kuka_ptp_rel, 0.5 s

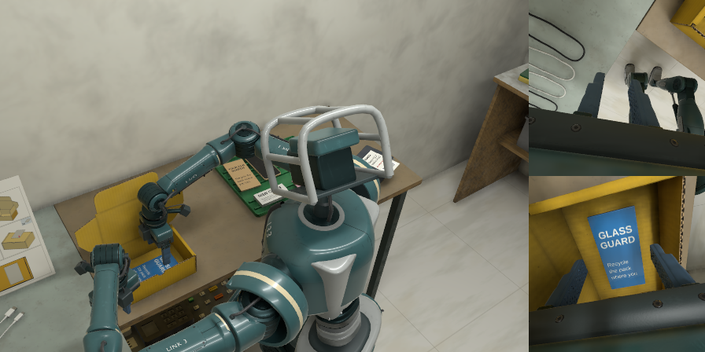R joints 93 4 -103 76 -85 78 6, 473 41 77, 0 0 -100, -91 42 0, 82. L joints 97 67 -97 118 -88 88 -136, 393 287 133, 0 0 -100, -13 -99 0, 32. Torso joints 379. Base. Camera -241 811 1274, 34 -67 -66, -87 -49 5

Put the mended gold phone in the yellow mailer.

R: PTP_REL {A1 6.22, A2 22.30, A3 -0.72, A4 27.09, A5 0.04, A6 0.52, A7 4.19}
R: GRIP(81.5)
L: PTP_REL {A1 0.05, A2 0.00, A3 0.02, A4 0.07, A5 0.02, A6 0.05, A7 0.08}
